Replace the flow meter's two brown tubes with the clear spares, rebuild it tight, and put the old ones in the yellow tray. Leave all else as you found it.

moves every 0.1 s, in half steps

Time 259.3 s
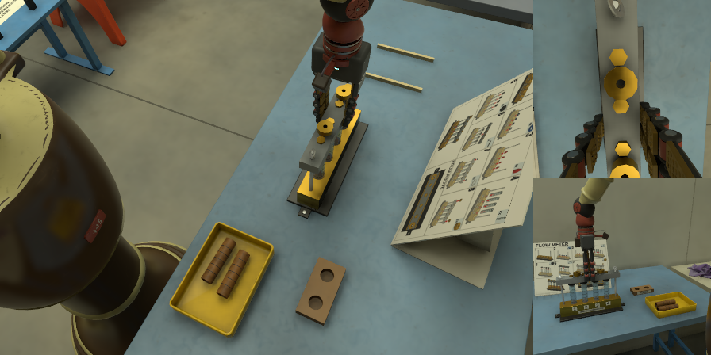C559 R525667386500600500411500545039e448527365

R496496499500500500500
hold
R496494499
R496488499
R496480499
R496472499
R496470499
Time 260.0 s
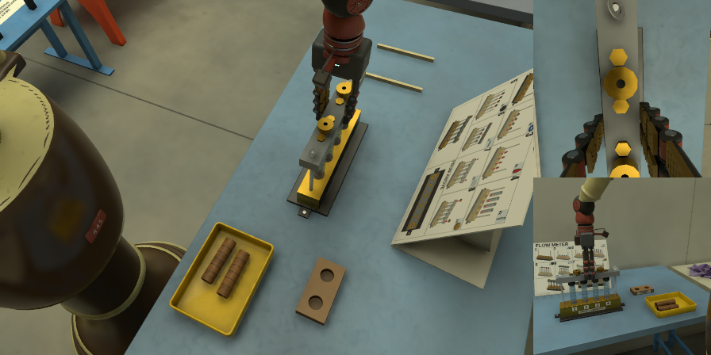C559 R525665386500600500411500545039e448526364

R496486497
R496504497
R496516499
R496516499
hold
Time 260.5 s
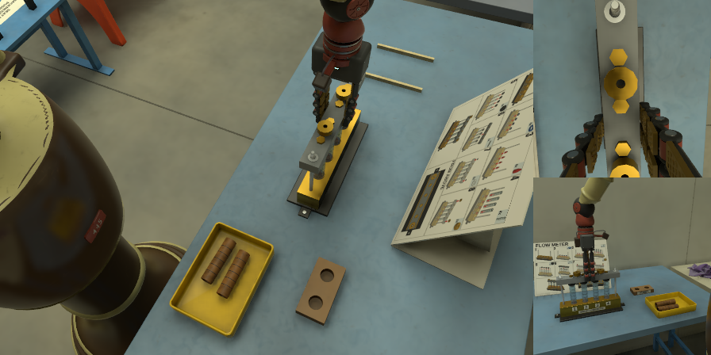C559 R525667386500600500411500545039e448527365

hold
hold
R496500497500500500515
R496500497500500500513
hold
Re502516502
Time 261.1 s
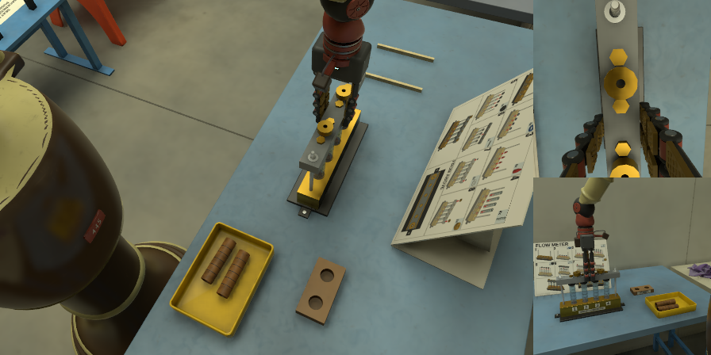C559 R525667386500600500411500545040e449527365

hold
R496498499
hold
hold
R496492497
R496480497
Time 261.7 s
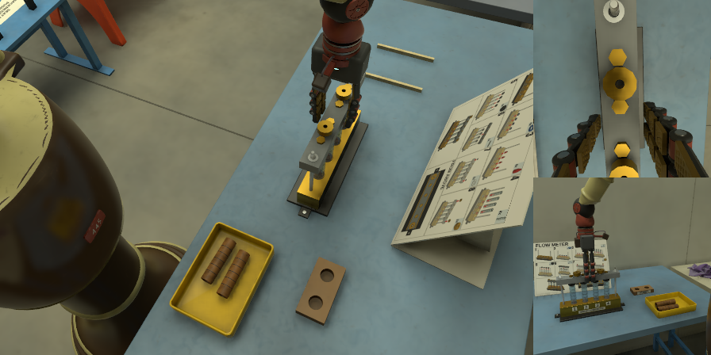C559 R525668386500600500411500545053e448528365

R496462497
R498440500
R495428495
R485436471
R471458446
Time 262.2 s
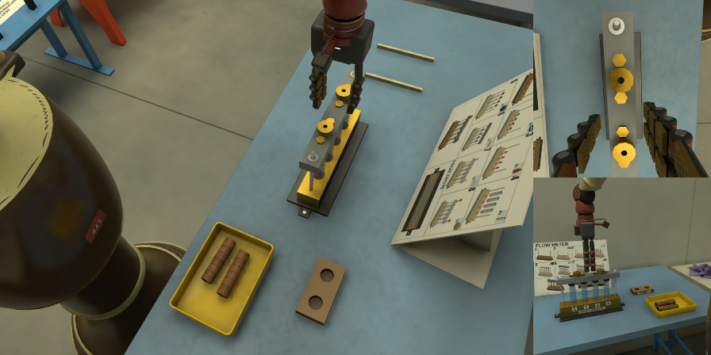C559 R525656385501600500411501545053e443519362

R470482442
R478492453
R486500475
hold
hold
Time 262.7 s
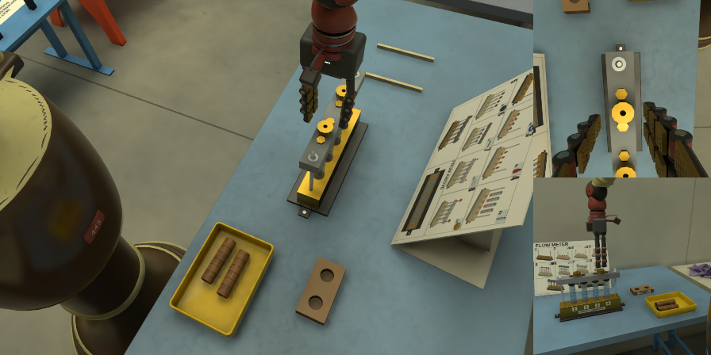C559 R520653375500600500411500545053e440515358

hold
R494506497500500500491
R492520497500500500470
R494534497
R498536500
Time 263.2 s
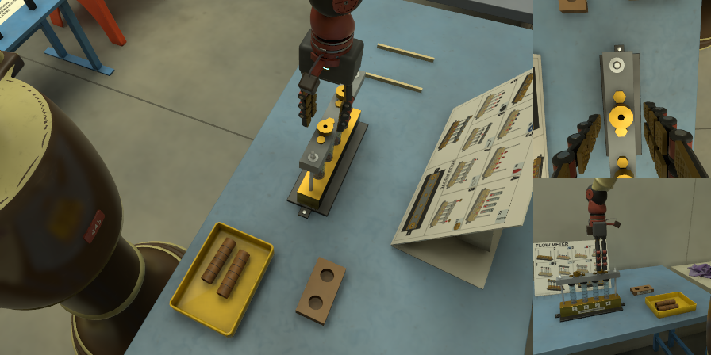C559 R519656375500600500411500545053e442517358

R498522500
R496506499
hold
hold
hold
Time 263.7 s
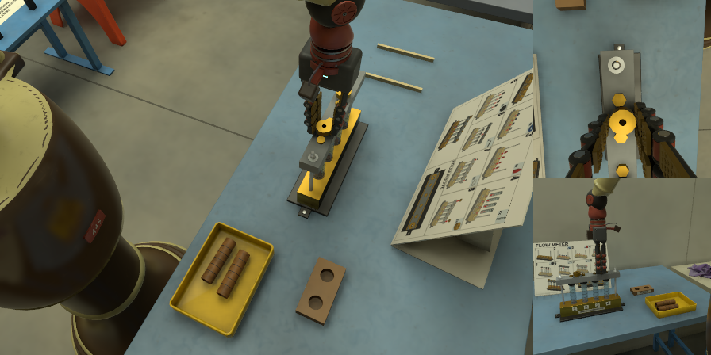C559 R519660375500600500411500545030e443519358

hold
R498496500500500500492
hold
R498484498
R496464497
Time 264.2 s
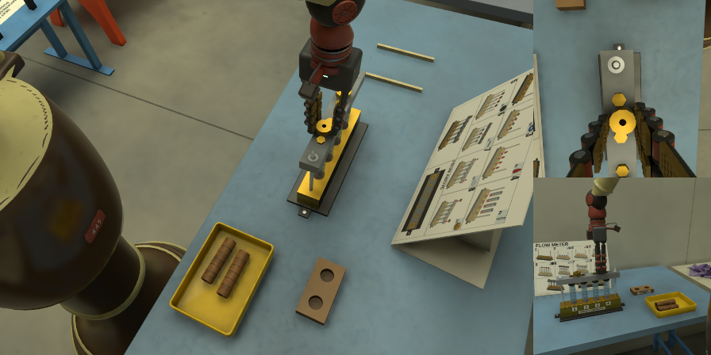C559 R519660375500600500411500545029e443519358

R494452489500484498500
R487458479500456500500
R483474469500430500500
R483488460500414500500
R479496456500406500500
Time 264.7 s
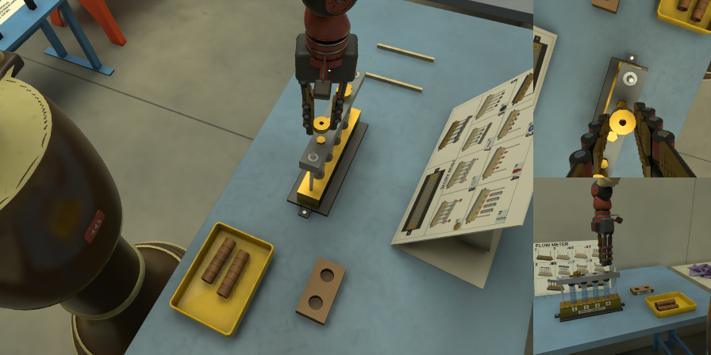C559 R517652369500600500400500502029e438513355

R479498456500402500500
R479498460498408500500
R480498464498420500500
R484498475498444500500
R492496486500472500500
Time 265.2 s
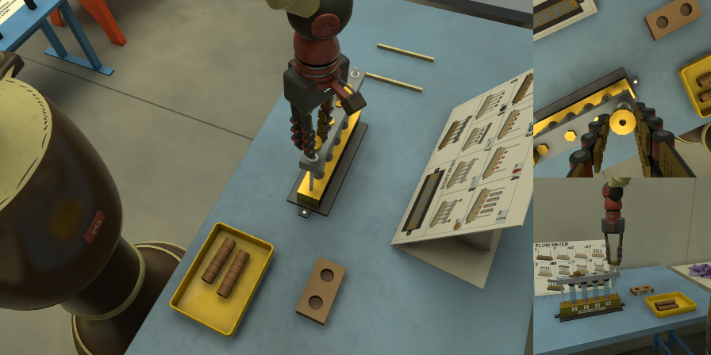C559 R512653360500600500424500435029e436511350

hold
Re504518503
R498496500
hold
hold
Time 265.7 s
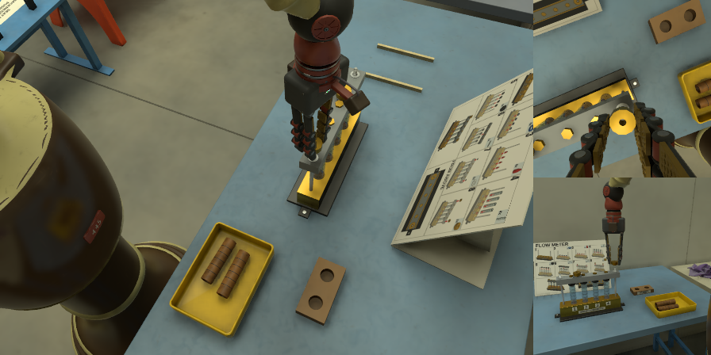C559 R512653360500600500426500432029e436511350

hold
hold
R498498498
hold
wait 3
R496500497
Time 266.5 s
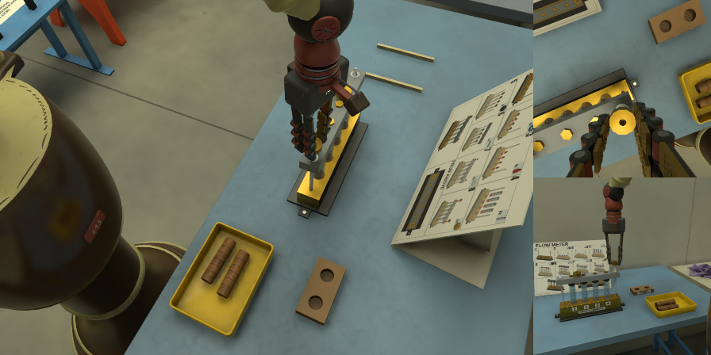C559 R512653359500600500426500432029e436511350

R496504497
R494506499
R496506499500502500500
R496506499500516500500
R496506497500530500500
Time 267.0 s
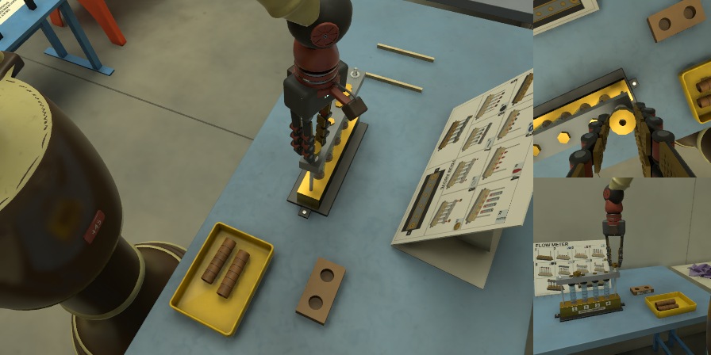C559 R512656359499600500424500435029e437513350

R498506498500538498500
R496508497500536500500
R496508499500524500500
R496508497
R496508497
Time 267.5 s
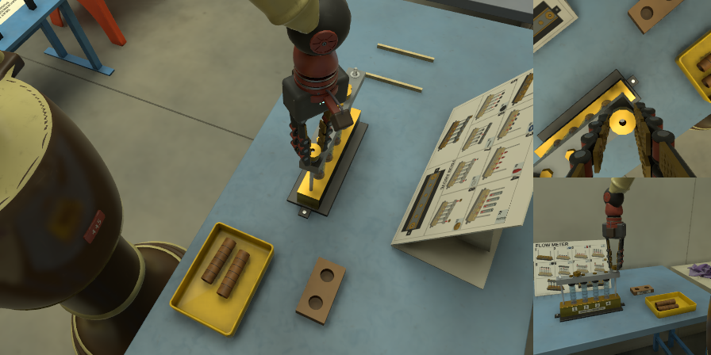C559 R512658359500600500410500456029e438514350

R496506497
R494504497
hold
hold
R494504497500544500500
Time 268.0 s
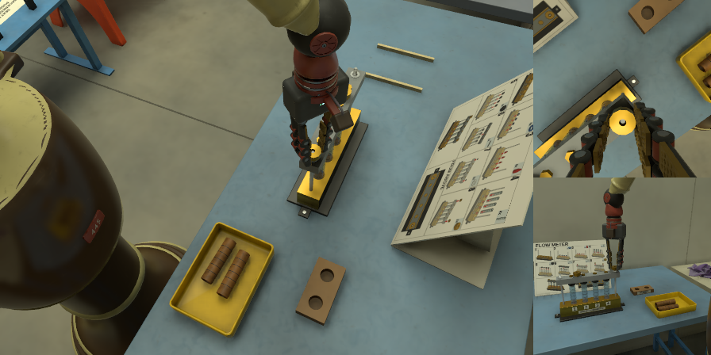C559 R512659359500600500410500456029e438514350

R494504497500590500500
R494502497500612500500
R494502497500612500500
R494502497500614500500
R494502499502614500500
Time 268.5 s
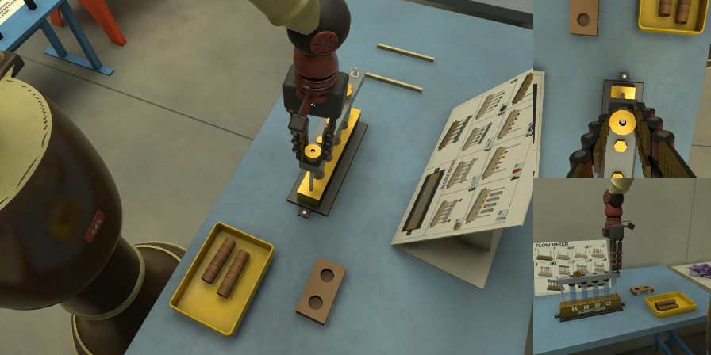C559 R512659359500600500410500543029e438514351

R494504499502614500500
R494504499502614500500
R494504499502614500500
R494504499502614500500
R494504501502614500500
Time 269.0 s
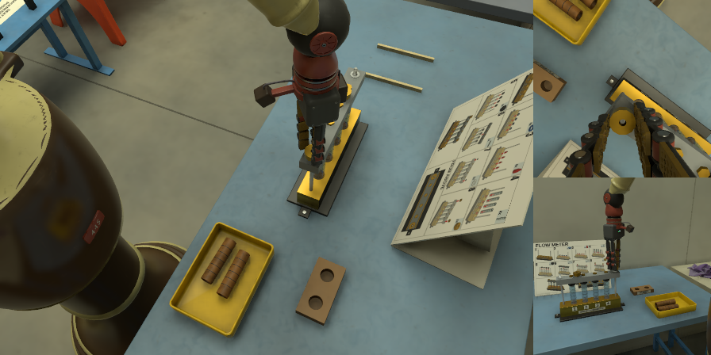C559 R512659359501600500488501599029e439514351

R494504501502614500500
R494504501502614500500
R494504501502614500500
R494504501502614500500
R496504501502614500500
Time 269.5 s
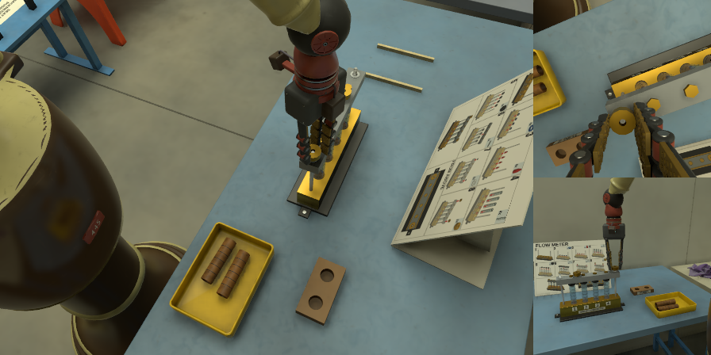C559 R512659359500600499578501563029e439514351

R496504501502614498500
R496504501502614498500
R496504501502612498500
R496504501502612498500
R498504502502614498500
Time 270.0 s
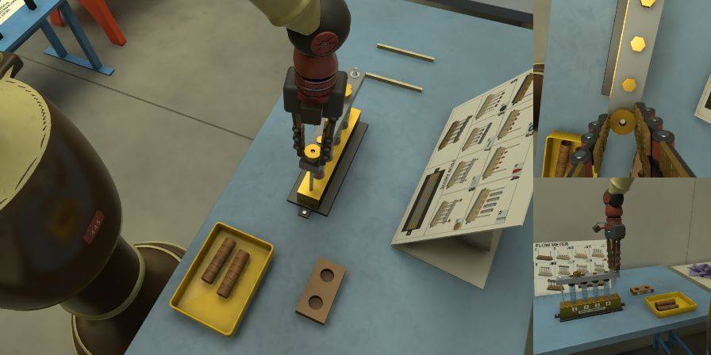C559 R512659359500600499598500478029e439514351

R498504502502614500500
R498502500500614500500
R498504500500608500514
R498504500500570500513
R498504500500528498500
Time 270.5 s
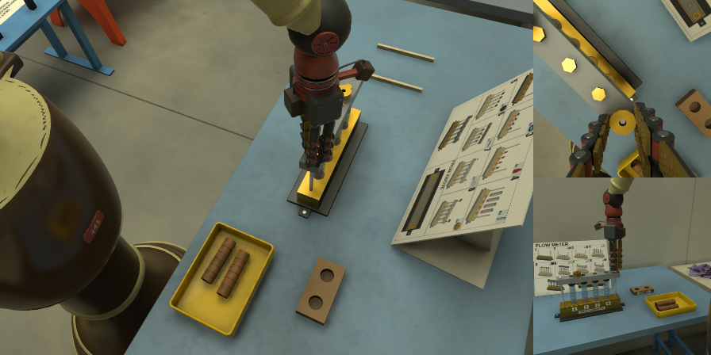C559 R512659359499600500535500406030e440514351

hold
hold
R494492497
R494494497502492500500
R496496497500454500500
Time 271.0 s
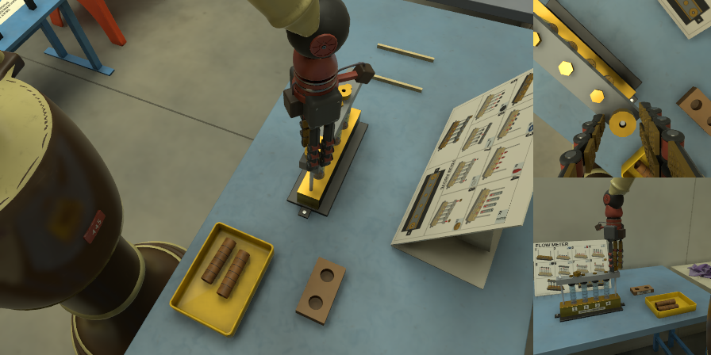C559 R512660359500600500534500406042e440514351

R498498500500412500500
R498498500500388500500
R496496499500384500500
R496496497500384500500
R496494497500384500500
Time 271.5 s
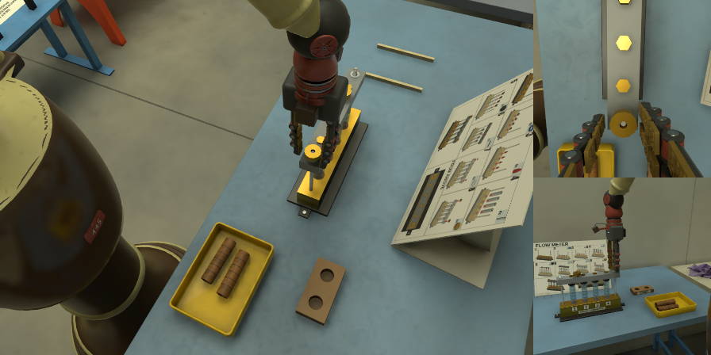C559 R512660359500600500595500470042e440514351

R498496498500382500500
R498496500500382500500
R498496500500384500500
R496496499500384500500
R496496497500384498500
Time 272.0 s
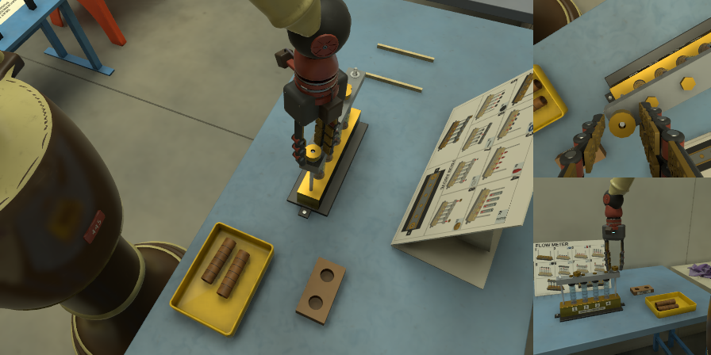C559 R512660359500600500580500559042e440513351

R496496497500384498500
R498496498498384500500
R498498500498382500500
R498498500500382500500
R496496497500384500500
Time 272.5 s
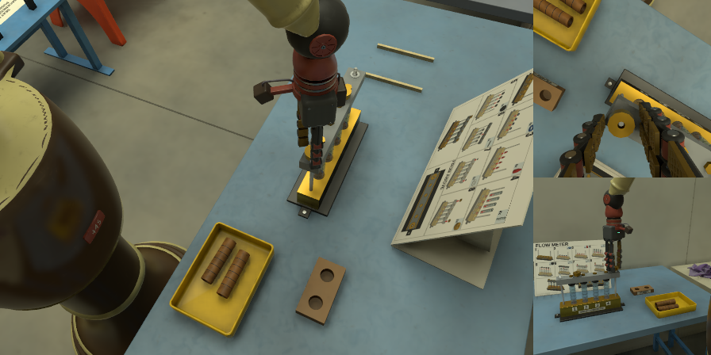C559 R512660359500600500478500598042e440513351

R496496497500384500500
R496496499500384500500
R496496499500384500500
R498496500500384498500
R498498498500384498500
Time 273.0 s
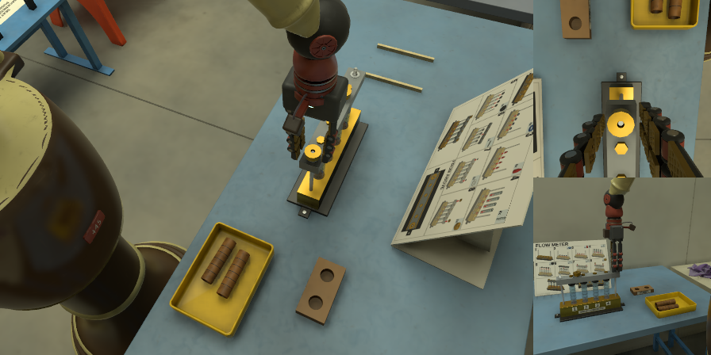C559 R512660359500600500405500531042e440513351

R498496498498384500500
R496496497498382500500
R498496500500382500500
R496498499500384500500
R498496500500384500481
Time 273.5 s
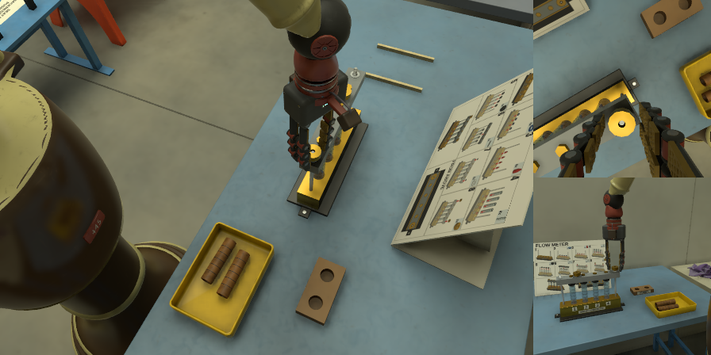C559 R512660359500600500425500433042e441513351

R496496499500384500500
R496496497500392498500
R496498497500430498500
R496496499500472500500
R498496500
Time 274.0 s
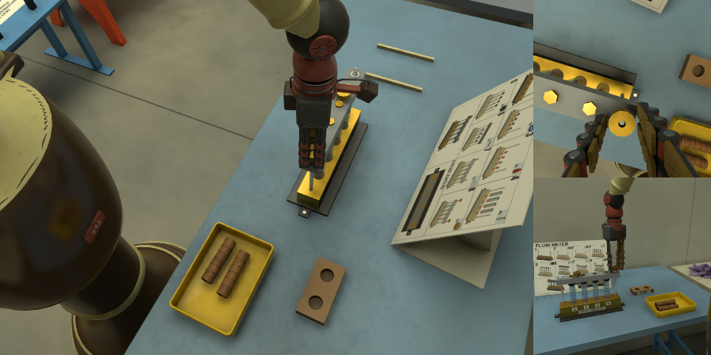C559 R512660359500600500489500401034e441513351

hold
hold
hold
R498498500500546500493
R498498500500592498500
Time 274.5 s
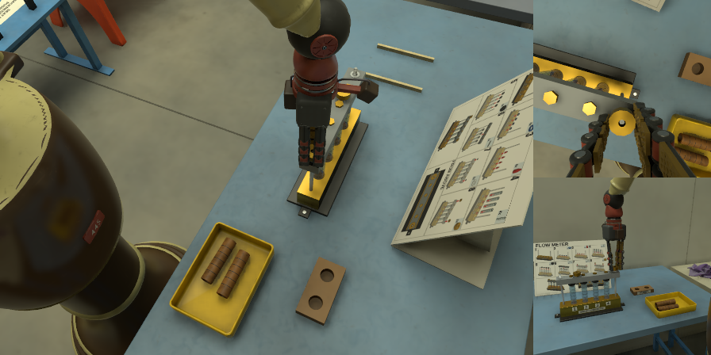C559 R512660359499600500478500402029e441513351

R498498500500616498500
R498498498502618500504
R498498498502618500500
R498498498500616500500
R496498497500616500500
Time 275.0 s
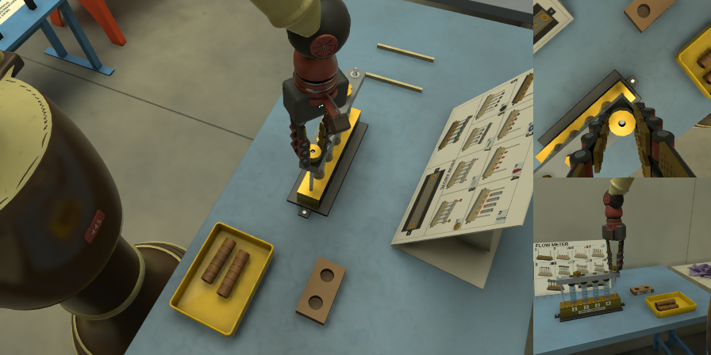C559 R512660360500600500405500469029e441513351

R496498497500616498500
R496498497500616500500
R494498497500616500500
R494498497500618500500
R494498497502618500500
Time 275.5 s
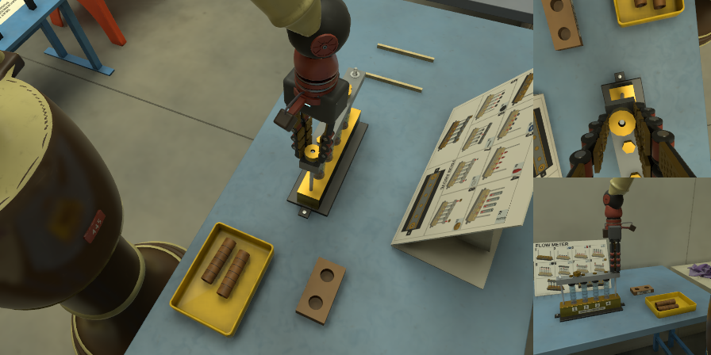C559 R512660360500600500425500566029e441513351

R494498497500616500500
R492498497500616500500
R492498499500616500500
R492498499502618500500
R492498499502618500500
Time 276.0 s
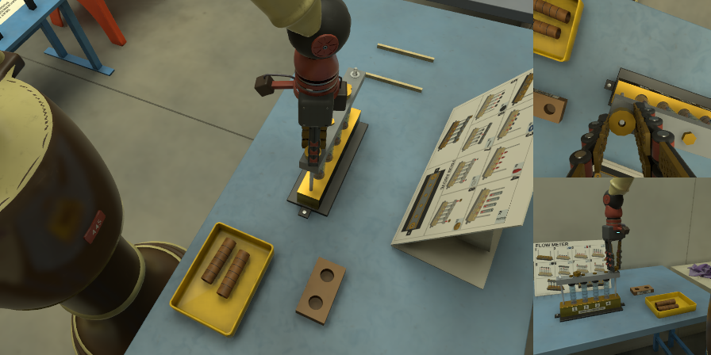C559 R513660359500600499509501600029e441512351

R492498499502616500500
R492498501502616500500
R494498501502616500500
R494498501502616500500
R494498501502616500500
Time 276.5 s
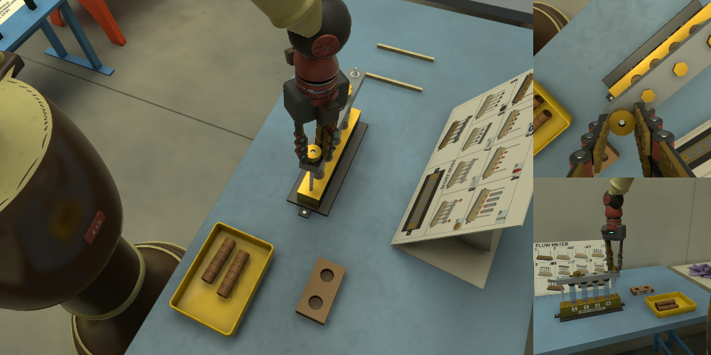C559 R512660359500600499594500533029e442512351

R494498501502618500500
R496498501502618498500
R496498501502616498500
R496498501502616500500
R498498502502616500500
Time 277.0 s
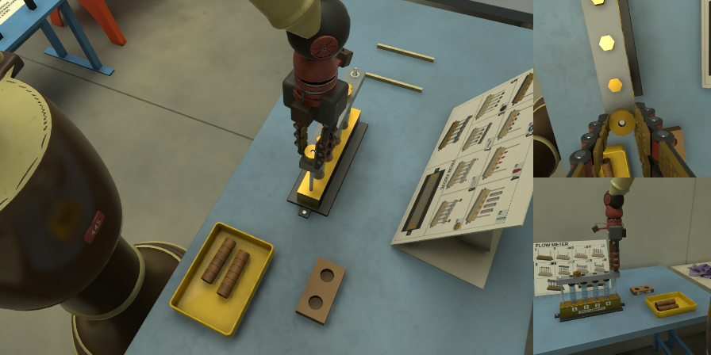C559 R512660359500600500576500435029e442512351

R498498502500610500514
R498498502500570500513
R498498502502528500500
hold
Re498510500
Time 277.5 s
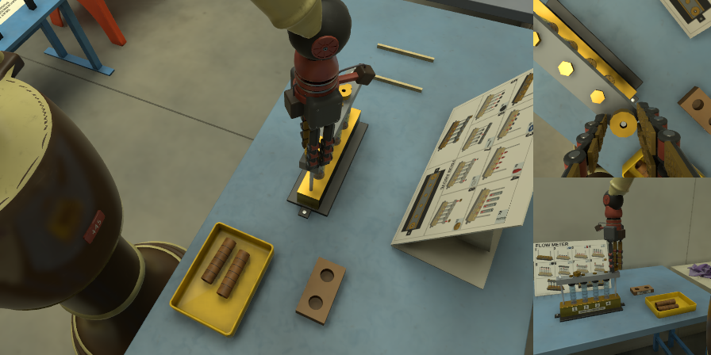C559 R512660360499600500533500406041e442512351

hold
R496494497500492498500
R496494497500454498500
R498496498498410500500
R498498500498388500500
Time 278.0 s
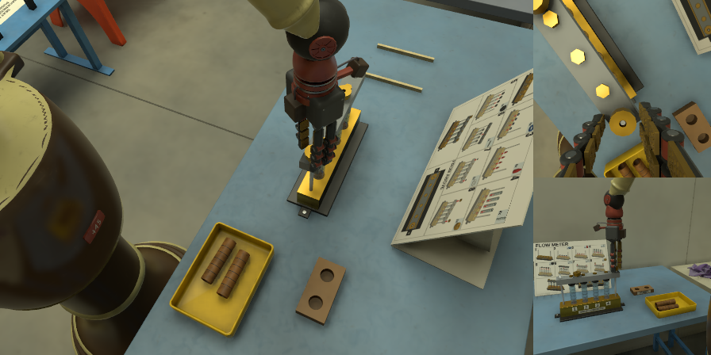C559 R512660359500600500561500421042e441513351

R498496500500384500500
R496496499500384500500
R496496497500384500500
R496496497500384500500
R496496497500382500500
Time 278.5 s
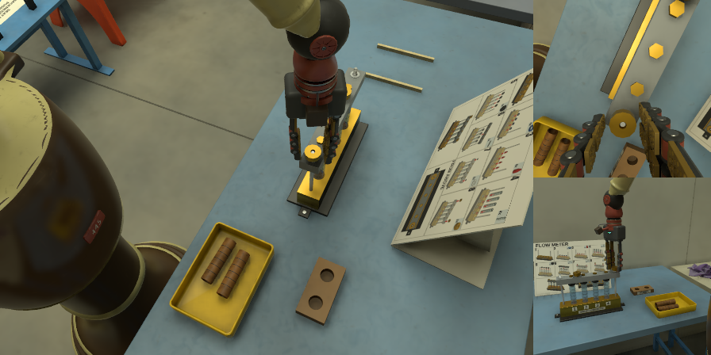C559 R512660359500600500599500512042e442512351

R496496499500382500500
R496498499500384500500
R498496498498384500500
R498496498498384500500
R498496500500384500500
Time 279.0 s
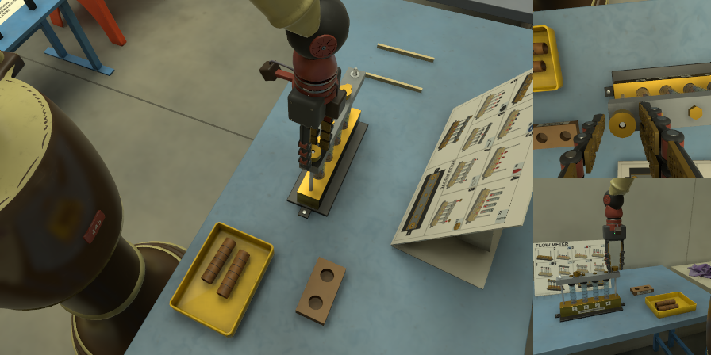C559 R512660359500600499539500592042e442512351

R496498499500384500500
R496496497500384500500
R498496498500382500500
R498496498500382500500
R498498500500384500500
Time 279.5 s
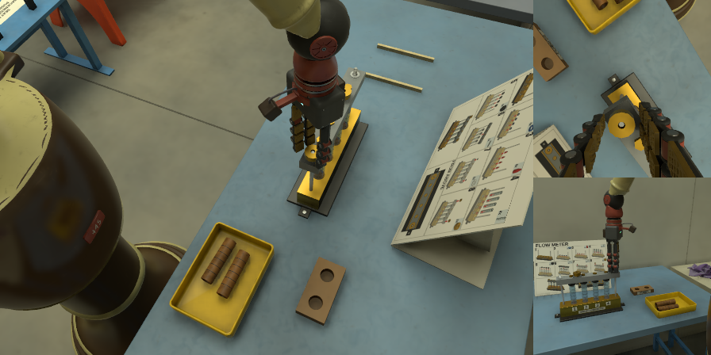C559 R512660359500600500440500580042e442512351

R498496500500384498500
R496496499500384498500
R496496497498384500500
R496496497498384500500
R498496500500382500500
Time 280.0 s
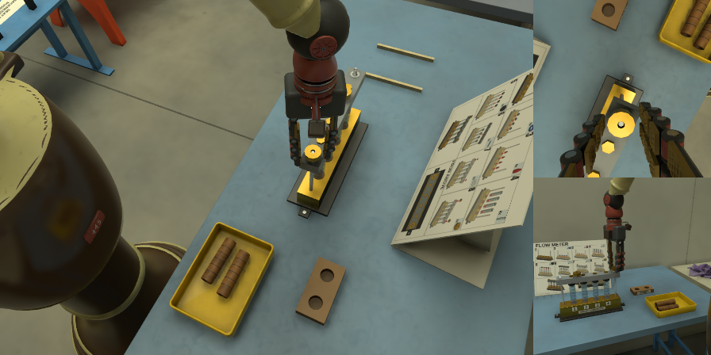C559 R512660359500600500401500489042e442512351

R498496500500384500500
R498496500500384500500
R496496499500384500481
R496496497500384500500
R496496497500390498500
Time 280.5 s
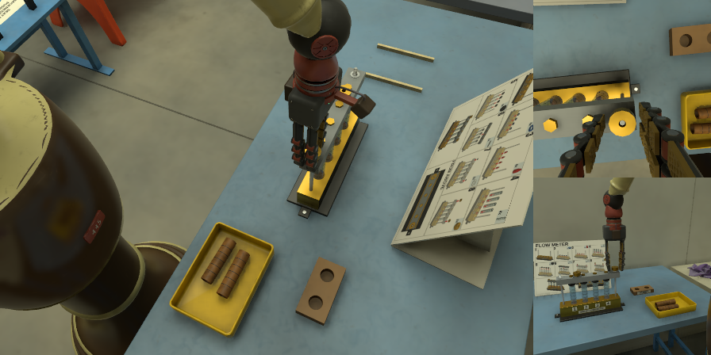C559 R512660359499600500459500409042e442512351

R496496497500430498500
R496498499500472500500
hold
hold
R496498499500500500492
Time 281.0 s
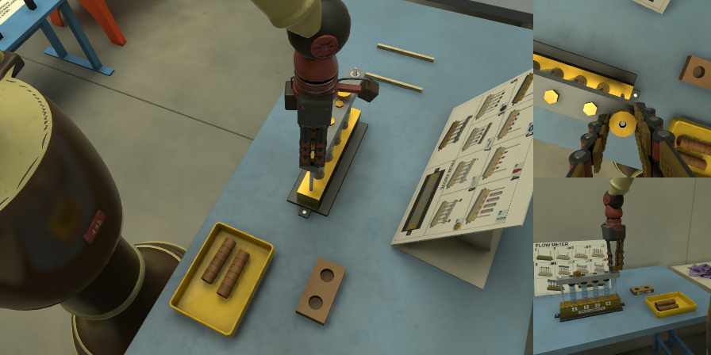C559 R512660359500600500490500401030e442512351

hold
hold
R496498497500548500500
R496498497500594500500
R496498497500616500500
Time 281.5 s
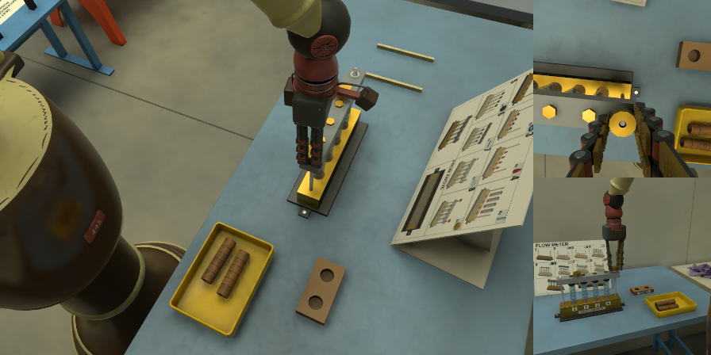C559 R512660359500600500459500409029e442512351

R496498497502616500500
R494498499502616500500
R494498499500616500500
R494498499500616500500
R494498499500618500500
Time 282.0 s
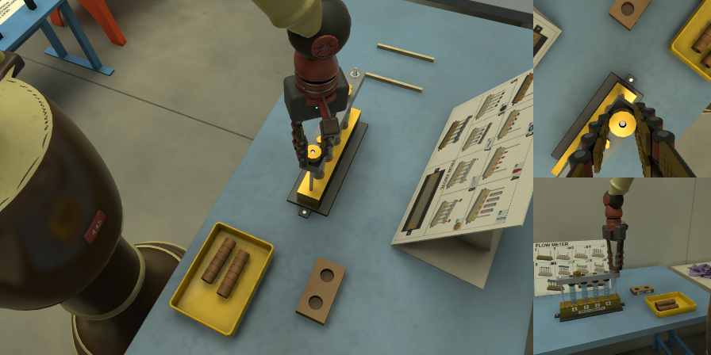C559 R512660359500600500401500488029e442512351

R494498499502618500500
R494498499502616498500
R494498499500616498500
R494498499500618500500
R494498499500618500500
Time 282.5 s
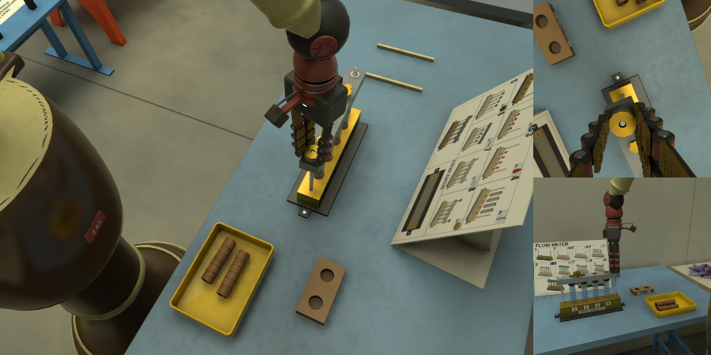C559 R512660359500600500432500573029e442512351

R494498499502616500500
R494498501502616500500
R494498501502616500500
R496498501502616500500
R496498501502618500500
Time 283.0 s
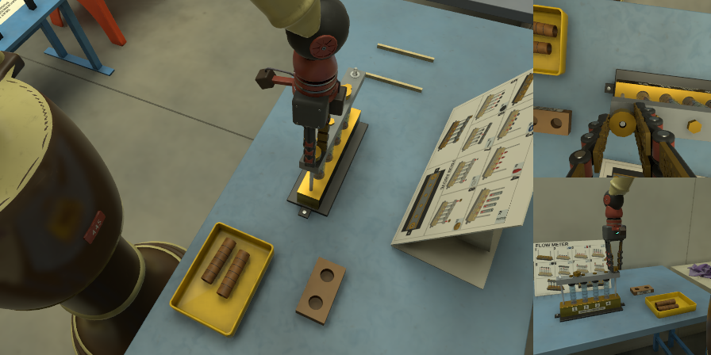C559 R512660359500600499539501592029e442511351

R496498501502618500500
R496498501502616500500
R496498499502616500500
R496498499502616498500
R496498499502618498500
